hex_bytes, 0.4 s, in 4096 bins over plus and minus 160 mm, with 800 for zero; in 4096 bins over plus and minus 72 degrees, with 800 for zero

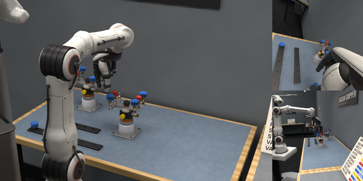R -139 674 1556, -1 100 -3, -48 2 88, 30, tips 21 30 177, 21 103 178, 9 61 105, -14 57 93, -30 56 85. Camera 917, 1 41 91, 100 -1 0

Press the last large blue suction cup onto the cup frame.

BF7A858797F57F7810C5780B7F37FF801811801800800800800800800800800800
